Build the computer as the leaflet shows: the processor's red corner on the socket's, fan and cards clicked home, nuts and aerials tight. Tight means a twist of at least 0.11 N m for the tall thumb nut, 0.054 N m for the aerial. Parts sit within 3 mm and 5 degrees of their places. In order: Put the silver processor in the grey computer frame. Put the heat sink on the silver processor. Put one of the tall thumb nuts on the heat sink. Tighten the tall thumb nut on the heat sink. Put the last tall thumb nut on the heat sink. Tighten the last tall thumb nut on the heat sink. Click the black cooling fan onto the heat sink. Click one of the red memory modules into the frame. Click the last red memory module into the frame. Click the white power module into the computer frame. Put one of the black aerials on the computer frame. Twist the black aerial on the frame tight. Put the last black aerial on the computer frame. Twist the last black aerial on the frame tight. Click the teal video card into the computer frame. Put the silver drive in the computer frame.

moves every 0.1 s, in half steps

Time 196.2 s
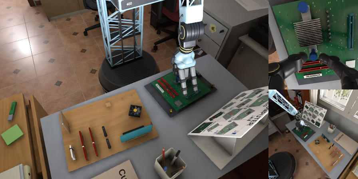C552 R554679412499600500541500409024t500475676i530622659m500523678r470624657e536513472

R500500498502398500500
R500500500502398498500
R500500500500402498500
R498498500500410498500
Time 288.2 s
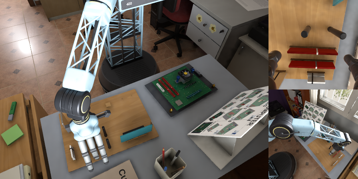C552 R450683327500600500537500407144t500414676i530619662m500582678r470625657e476566429

R500536502t500501500i500506495m500501500r500499500
R500528502t500504501i500504496m500494501r500499501
R500520502t500496498i500503497m500508498r500504496
R500510500i500502498m500505498
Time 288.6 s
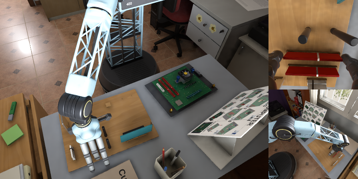C552 R450689327500600500537500407135t500418678i530623659m500576680r470621660e476570428

R500502500m500506498
Rt500499499r500504496
R500498500500498500500
hold
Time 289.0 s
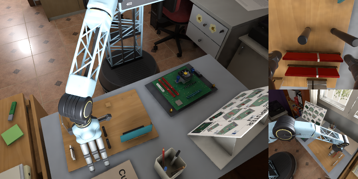C552 R450689327500600500537500407143t500416676i530624657m500582678r470622660e476570428

hold
Rt500502500m500499500r500503497
Rt500506500m500495500
R498500500t500509500m500492500
Rt500509500m500490500
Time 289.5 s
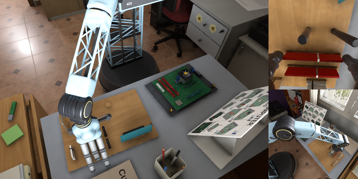C552 R450689327500600500538500407132t500421676i530624657m500577678r470621660e476570428

Rt500503501i500498501m500492502r500502498
Rt500512503i500493506m500476503r500499500
Rt500523503i500493506m500460502r500496503
R500500502t500527503i500492506m500459501r500494505
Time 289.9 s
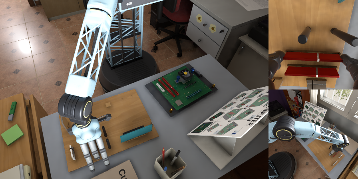C552 R450689327500600500538500407127t500423677i530619661m500573679r470616664e475570428

Rt500529501i500492506m500457499r500495504
Ri500492506r500496502
Ri500492505m500456499r500497502
Ri500492505r500497502
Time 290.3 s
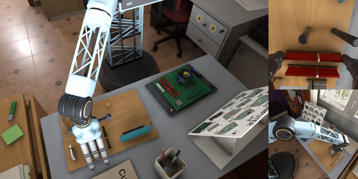C552 R450689327500600500538500407126t500424676i530609669m500574679r470609669e476570428

Ri500492505r500494504
Ri500492505r500496503
Ri500493504r500498501
hold
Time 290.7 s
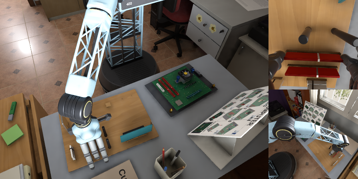C552 R450689327500600500538500407126t500424676i530601674m500574679r470605672e475570428

hold
R500498500t500527502i500498500r500498501
R500494500
R500490500i500498501r500497501
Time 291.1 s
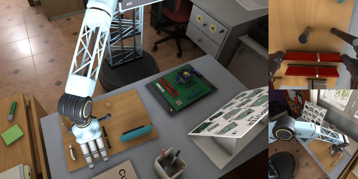C552 R450689327500600500538500407126t500424676i530596675m500574679r470604673e475570428

R500486500
R500482502t500528502i500498501r500497501
R500478502m500457499r500495502
R500472500
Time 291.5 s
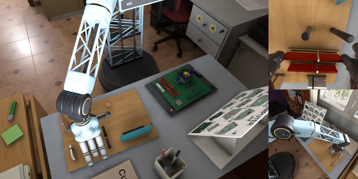C552 R450685327500600500538500407126t500424676i530594677m500573679r470598675e476567429

R502464500r500495502
R502442500
R502422504
R504410504
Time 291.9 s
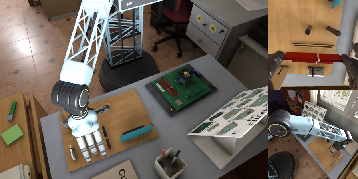C552 R450673327500600500538500407126t500424676i530594677m500573679r470595676e476560431

R510416510
R527436521
R545458537502498500500
R563480549502496500500
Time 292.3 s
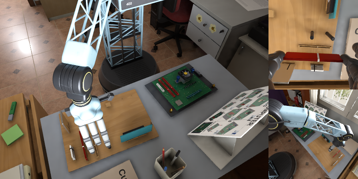C552 R455662331500600500538500408126t500424676i530594676m500573679r470595676e480548436

R573494554500496500500
R575500560500496500500
R573500562502496500500
R573500562502496500500e549448533
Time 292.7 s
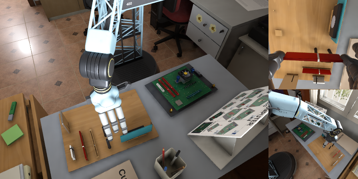C552 R472661345500600500541500409126t500424676i530594676m500573679r470595676e489534442

R573500562502496500500
R575498562502496500500
R576498562502496500500
R577500560500494500500
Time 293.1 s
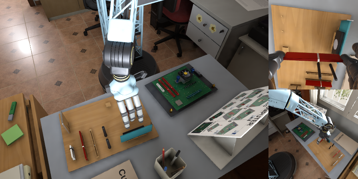C552 R487661357500600500544500410126t500424676i530594676m500573679r470595676e498525449

R577500560
R577500560502496500500
R577502562502496500500
R576506564502496500500
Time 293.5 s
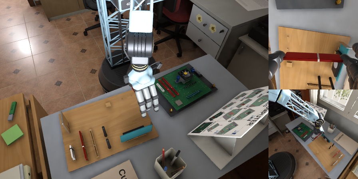C552 R504662370500600500547500412126t500424676i530594676m500573679r470595676e506517456

R572506564500496500500
R570510564502496500500
R572512564502496500500
R572514564502496500500
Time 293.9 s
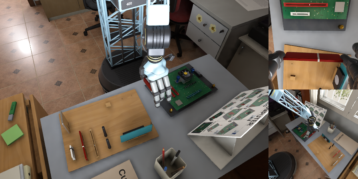C552 R516663381500600500549500413126t500424676i530594676m500573679r470595676e513512463

R571512562
R570514564500496500500e543486531
R570516564
R565522560500496500500
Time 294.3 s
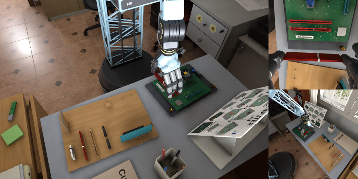C552 R533667395500600500551500414126t500424676i530594676m500573679r470595676e521509469

R555532553502496500500
R539550539
R523560525
R510550512
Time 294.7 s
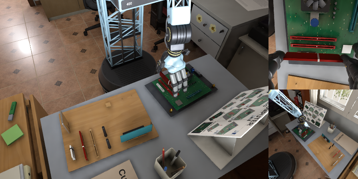C552 R540677403500600501552501415126t500424676i530594676m500573679r470595676e527512468

R504534504
R502518500
R500512500
hold
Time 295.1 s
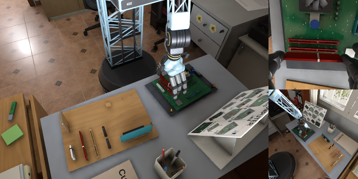C552 R540681403500600501552501415126t500424676i530594676m500573679r470595676e528515465

hold
hold
R502506500
R502512500
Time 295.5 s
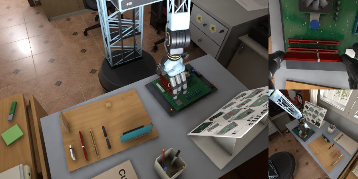C552 R540682403500600501552501415126t500424676i530594676m500573679r470595676e528516465

R502514500
R502514500
R500510502498500500500
R500506502
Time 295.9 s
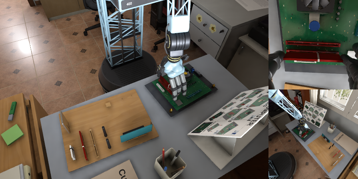C552 R541684403500600500552500415126t500424676i530594676m500573679r470595676e529517464

hold
R500500500
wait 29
Rt500529502m500458499
hold
hold
hold
hold
R498502502
R498506502
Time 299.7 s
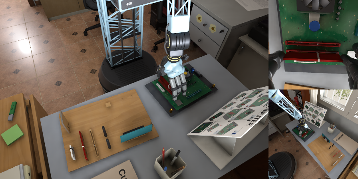C552 R540685403500600500552500415126t500424676i530594676m500573679r470595676e529517464

R500508502
R502508500
R502508500
hold
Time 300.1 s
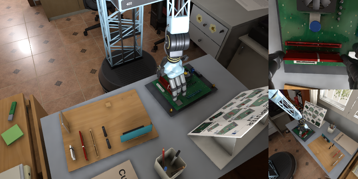C552 R540686403500600500552500415126t500424676i530594676m500573679r470595676e529518463

hold
R500506500
R498508500
R498512500
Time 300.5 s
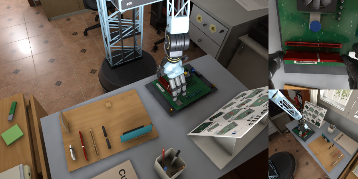C552 R540686403500600500552500415126t500424676i530594676m500573678r470595676e529518463

R498514500
R500516500
R500518500
R500518500
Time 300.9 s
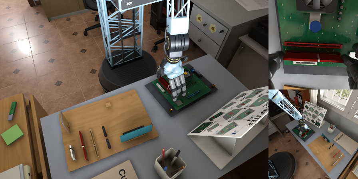C552 R540687403500600500552500415126t500424676i530594676m500573678r470595676e529519462

R500518500t500528502m500456500
R500516500
hold
hold
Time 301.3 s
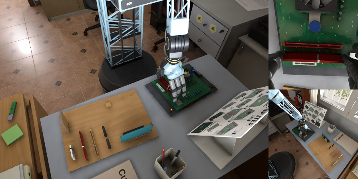C552 R540687403500600499552500415124t500425676i530594676m500572678r470595676e529519462

R498516502
R498520502
R498522502
R498522502
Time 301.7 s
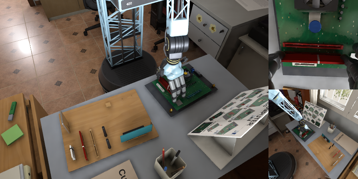C552 R540688403500600500552500415125t500424676i530594676m500573678r470595676e529520461

hold
R498518502
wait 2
R498512502
R498506502
R498504502
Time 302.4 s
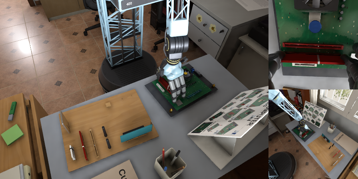C552 R540688403500600500552500415125t500425676i530594676m500573678r470595676e529520461

R498502502
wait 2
Rt500521503i500499500m500466502r500499501
Rt500514502m500476502
R498500502t500511502m500482502
R498498500t500508501m500486502
R498496500t500506501i500501500m500488502
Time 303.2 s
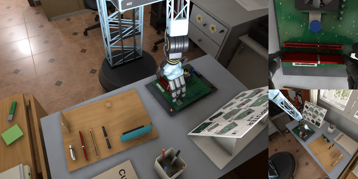C552 R540688403500600500552500415127t500424676i530593677m500574678r470594677e529520462

R498494502t500504501m500490502
R498494502i500502499m500492502r500501499
R498494500t500503501i500503499m500493501r500503498
R498494500t500502500i500505498m500493501r500506497
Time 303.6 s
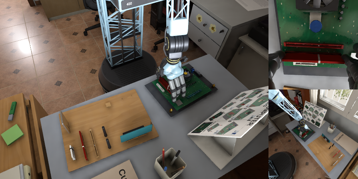C552 R540688403500600500552500415128t500424676i530596676m500576678r470596676e529519462

Rt500501500i500507497r500507497
Ri500506497m500494501r500507497
Ri500506496r500506497
Rt500502501i500505497m500491502r500505497
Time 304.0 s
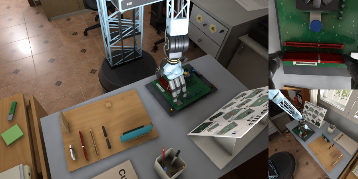C552 R540687403500600500552500415128t500424676i530604672m500576678r470604672e529519462

Rt500505501i500499500m500487502r500499500
Ri500495503r500495502
Ri500493504r500493503
Ri500494503r500494503
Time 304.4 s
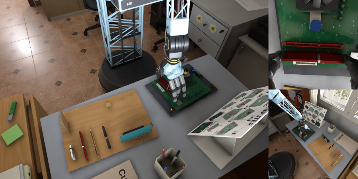C552 R540687403500600500552500415127t500424677i530599674m500575679r470599674e529519462

R500496500i500495502
R500494500r500497502
Ri500498501
R500492500
hold
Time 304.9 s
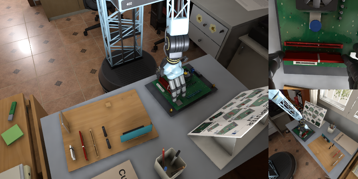C552 R540687403500600500552500415127t500424676i530595676m500575679r470596676e529519462

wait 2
Rt500504501m500491501r500499500
Rt500501500m500497500r500499500
Rt500499500m500501500r500501500
Rr500501500
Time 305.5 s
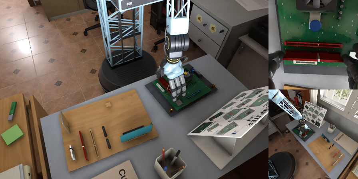C552 R540686403500600500552500415130t500423676i530595676m500576678r470596676e529519462

Rt500499500m500501500
Rm500501500
Rt500497501m500503501
Rt500496501m500504500
Rt500496500i500510495m500505500r500509495
Rt500496500i500517491r500517490
Rt500497499i500517490r500522486
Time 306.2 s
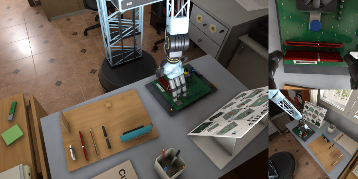C552 R540686403500600500552500415142t500417677i530604672m500583679r470604672e529518463

Rt500497499i500516489r500518488
R500496500i500513490m500501500r500512491
R500484500i500510492r500506495
R498470502i500506495r500503497
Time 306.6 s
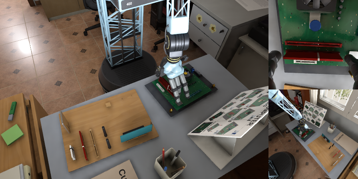C552 R540685403500600500552500415146t500414676i530621660m500584678r470622659e529518463

R498452502r500502498
R498442502
R500456500i500501499r500501499
R500482500
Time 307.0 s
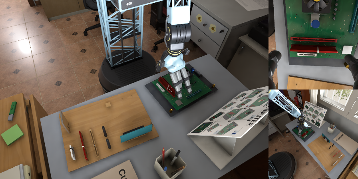C552 R540675403500600499552499415146t500414676i530624657m500584678r470624657e527511469

hold
hold
R492492494
R482484484500502500500
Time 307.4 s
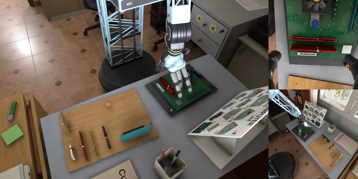C552 R540675403500600500552500415146t500414676i530625657m500584678r470624657e527511469

R465470471
R453460459
R443454449500504500500
R437456445
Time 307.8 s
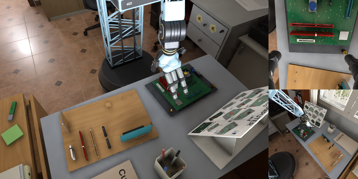C552 R532669396500600500551500414146t500414676i530625657m500584678r470624657e521509469

R433470444500504500500e468504485
R429484442500504500500
R427494442500504500500
R423496440500504500500
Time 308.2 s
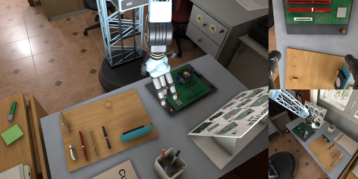C552 R517663384500600500549500413146t500414676i530625657m500584678r470624657e513511464

R425498440500504500500
R427502438500504500500
R428500436500504500500
R427500438498504500500
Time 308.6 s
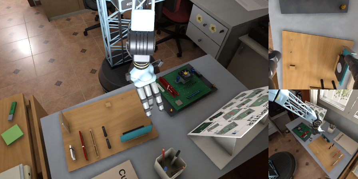C552 R503663373500600501547501411146t500414676i530625657m500584678r470624657e505517457

R427498438498504500500
R425498440498504500500
R425498438500504500500
R427498438500504500500
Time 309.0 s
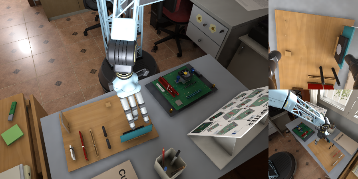C552 R486662358500600501544501410146t500414676i530625657m500584678r470624657e497524450

R426496436498504500500e469542467
R425496438498504500500
R425498440498504500500
R425500440
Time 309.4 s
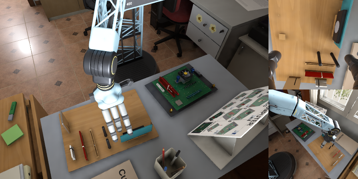C552 R470662346500600501541500409146t500414676i530625657m500584678r470624657e490533443

R425500440498504500500
R427502440
R425508440498504500500
R423512442
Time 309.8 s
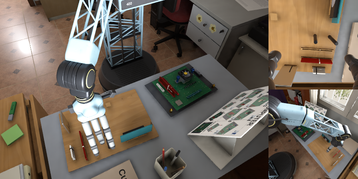C552 R455662333500600500539500408146t500414676i530625657m500584678r470624657e480546436

R427520446
R435528452500502502500
R449544463
R465562477
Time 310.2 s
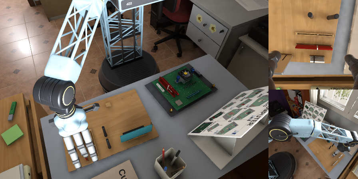C552 R443666324500600501538501407146t500414676i530625657m500584678r470624657e471565430

R484576488
R496582496
R502566498498500500500
R500544502
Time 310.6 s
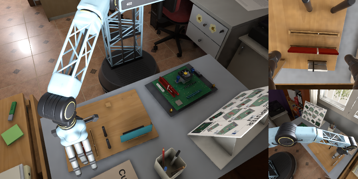C552 R439683322500600501538501407146t500414676i530625657m500584678r470624657e468577428

R500528502
R502524504
R500518502
R500512500
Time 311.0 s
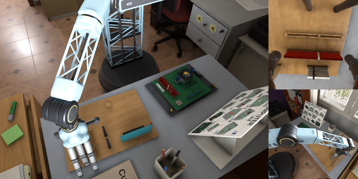C552 R440688323500600501538501407146t500414676i530625657m500584678r470624657e468579427

hold
R500504500
hold
hold
Rt500502500m500499500
